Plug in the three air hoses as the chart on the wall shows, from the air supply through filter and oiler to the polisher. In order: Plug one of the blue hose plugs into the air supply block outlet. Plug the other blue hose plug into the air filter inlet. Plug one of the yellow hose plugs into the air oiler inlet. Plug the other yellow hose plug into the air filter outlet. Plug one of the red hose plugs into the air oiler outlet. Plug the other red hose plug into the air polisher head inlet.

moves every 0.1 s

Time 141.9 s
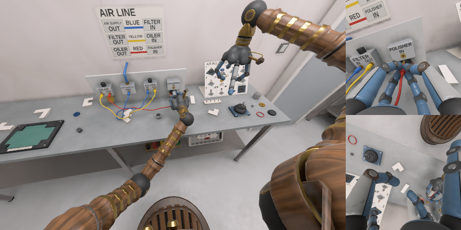C548 R582585400499600499404499529033t500473663i643500660m500526663r357500660e644538320 L510630429482511598586453521011t500513678i515501679m501482679r485500679e460663287

hold
hold
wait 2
R499498498
R498498497 L499498498
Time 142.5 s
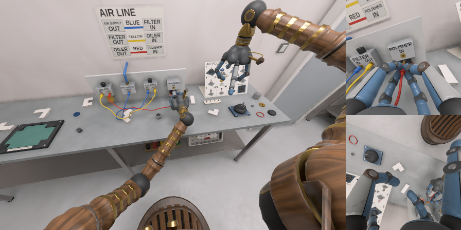C548 R582585401500600499404500529033t500473663i643500660m500526663r357500660e644538320 L510631429482511598586453521011t500513678i515501679m501482679r485500679e460664287

R498498498
hold
hold
hold
L499499507500497499500
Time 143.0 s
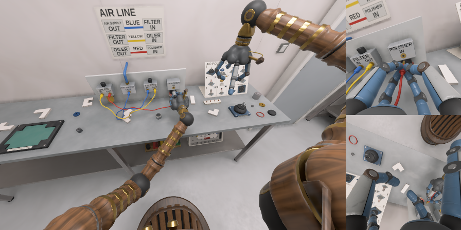C548 R582584400500600499404500529033t500473663i643500660m500526663r357500660e644538320 L510630429482511598586453521011t500513678i515501679m501482679r485500679e460664287

L499498515499494499500e518487514
L499498517498493500500e527487510
L500500514498495500500e528489505
L500500510499497500500e520491504
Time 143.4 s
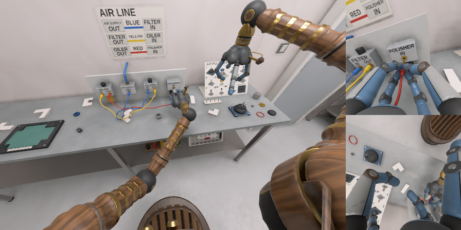C548 R582585400500600499404500529033t500473663i643500660m500526663r357500660e644538320 L509631436474513596583453529011t500513678i515501679m501482679r485500679e469659290

L499499507e512493504
hold
L499499500
hold
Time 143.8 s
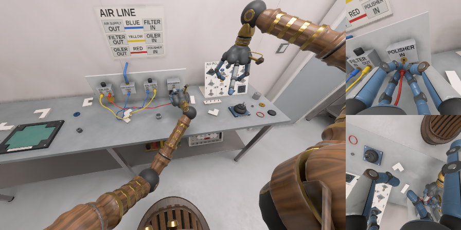C548 R582585400500600499404500529033t500473663i643500660m500526663r357500660e644538320 L509631438473513595583454530011t500513678i515501679m501482679r485500679e472658291

hold
L498498500500499499500
L498498502
L498498503
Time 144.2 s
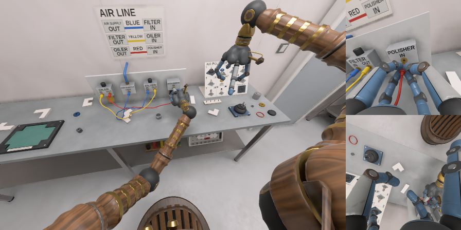C548 R582585400500600499404500529033t500473663i643500660m500526663r357500660e644538320 L509631439473514595583453530011t500513678i515501679m501482679r485500679e472658292

L498499502
L498499502
L498499503
L498499503
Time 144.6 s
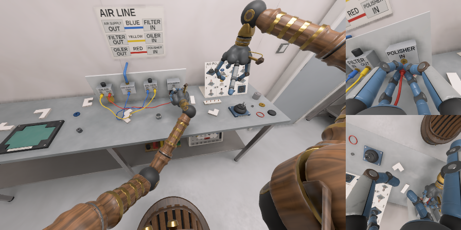C548 R582585400500600499404500529033t500473663i643500660m500526663r357500660e644538320 L509631441473514595583453530011t500513678i515501679m501482679r485500679e472657293

L498499503e506497503
Le506497502
hold
hold
L499499500
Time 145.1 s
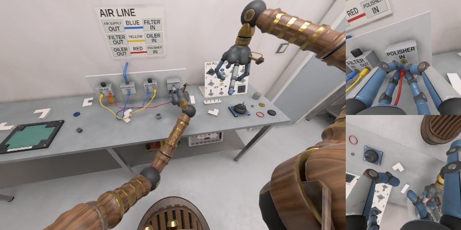C547 R582584400500600499404500529033t500473663i643500660m500526663r357500660e644538320 L508631442473514595583453530011t500513678i515501679m501482679r485500679e473657293

hold
L499499502
L498499503
hold
L498499502
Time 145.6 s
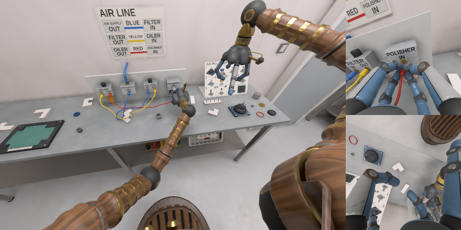C547 R582584401500600499404500529033t500473663i643500660m500526663r357500660e644538320 L508631442473514595583453530011t500513678i515501679m501482679r485500679e473656293

hold
hold
L498499503
L498499506
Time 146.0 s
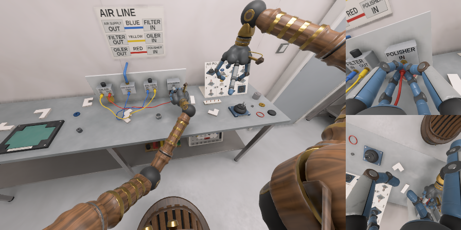C547 R582584401500600499404500529033t500473663i643500660m500526663r357500660e644538320 L508631443473514595583453530011t500513678i515501679m501482679r485500679e473656293

L497499508e507494505
L497499510e509493505
L496499512e507492507
L496499512e505492508
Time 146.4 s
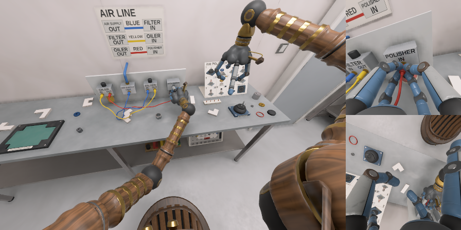C547 R582584401500600500404500529033t500473663i643500660m500526663r357500660e644538321 L508631446473514595583453531011t500512678i515501679m500482679r485499679e475655295

L496499510e503494507
L496499511e503494507
hold
hold
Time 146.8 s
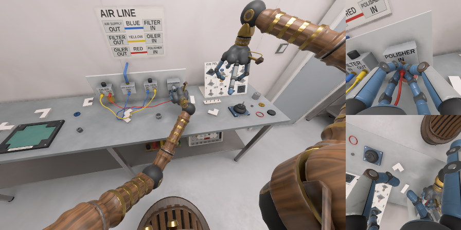C547 R582584401500600500404500529033t500473663i643500660m500526663r357500660e644538322 L508631447473514595583453531011t500512677i515500679m500481679r485499679e476654295

L496499505
L497499500
L498499497
L498499495
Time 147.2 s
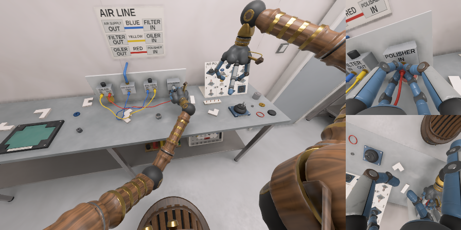C548 R582585401500600499404500529033t500473663i643500660m500526663r357500660e644538320 L508631445473514595583453531011t500512678i515501679m500482679r485499679e476655293

hold
hold
R499498497 L499498496
hold
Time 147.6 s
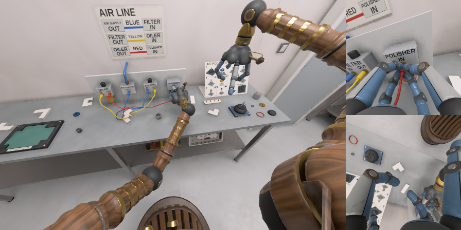C548 R582584400500600499404500529033t500473663i643500660m500526663r357500660e644538319 L508630444473514595583453530011t500512678i515501679m500482679r485499679e476655292

Lt500475482i461499470m500540470
L499499497t500486489i474499480m500528480r527501480
L499499498t500509499i500499494m500503494r500501494
L499498497t500521501i519499499m500484499r480501499
L500497496t500518501i522498501m499480501r477500501
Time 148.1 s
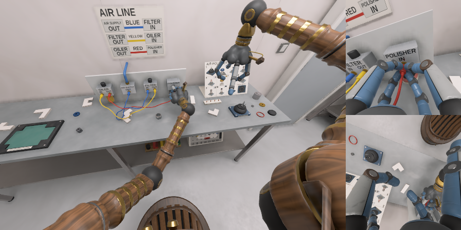C548 R582584400500600499404500529033t500473663i643500660m500526663r357500660e644538319 L508631445473514595583453531021t500520677i518501675m501480676r481501676e476655293

L501496494t500518502i522498503m499478502r476499502
L501496495t500508501i510499502m499484502r490499502
L502492496t500504501i502500501m499489501r498500501
L503488495r502500500
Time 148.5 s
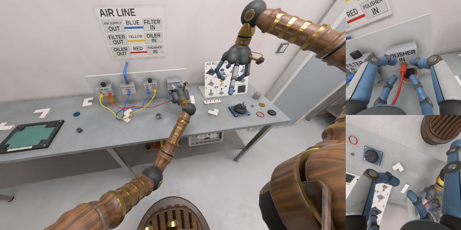C548 R582584400500600499404500529033t500473663i643500660m500526663r357500660e644538320 L508629444473514595583453531058t500537679i538500679m500459679r461500679e476655293

L505484490m499498500r502500500
L507481484m499501500
L508482476m500503500r501500500
L507484467501500500500m500506500
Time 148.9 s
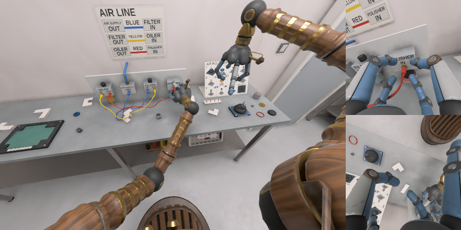C548 R582584400500600499404500529033t500473663i643500660m500526663r357500660e644538320 L511622437473514595583453531061t500537679i537500679m499457679r463500679e478656291

L500486457501505498500m501506500
L492487448500510497500m500505500
L488487443500513496500
L488487441501514496500
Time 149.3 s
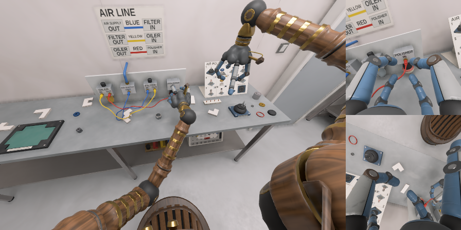C548 R581584400500600499404500529033t500473663i643500660m500526663r357500660e644538320 L510616416487515598584449519055t500537679i537500679m500462679r463500679e470666277

L488488441501513496500
L489488444501512496500
L490490452500511496500
L491492460500509497500
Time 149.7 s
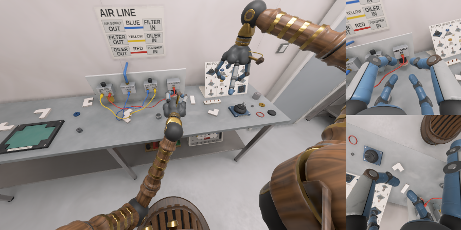C547 R582584401500600499404500529033t500473663i643500660m500526663r357500660e644538320 L507612394505514599583445504055t500537679i537500679m500463679r463500679e459674262

L493494470501507498500
L495496480501505499500
L496498490500502499500
L498499496
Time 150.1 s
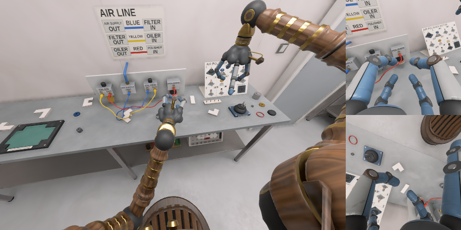C547 R582584401500600499404500529033t500473663i643500660m500526663r357500660e644538320 L505610383515513598582443496055t500537679i537500679m500463679r463500679e454676255

hold
hold
hold
hold
L498499499
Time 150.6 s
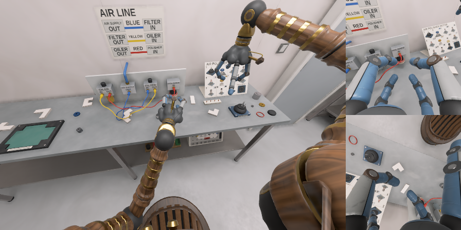C547 R582584401500600499404500529033t500473663i643500660m500526663r357500660e644538320 L505610383515513598582442496055t500537679i537500679m500463679r463500679e454676255

hold
hold
hold
hold
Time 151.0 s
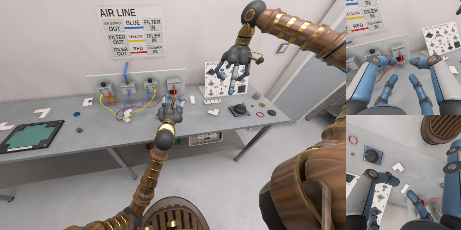C547 R582584401500600499404500529033t500473663i643500660m500526663r357500660e644538320 L505610383514513598582442496055t500537679i537500679m500463679r463500679e454676255

hold
hold
hold
hold
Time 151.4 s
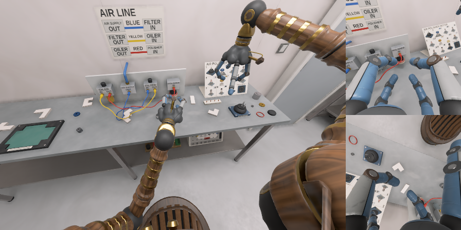C547 R582584401500600499404500529033t500473663i643500660m500526663r357500660e644538320 L505610383514513598582442496055t500537679i537500679m500463679r463500679e454676255

done
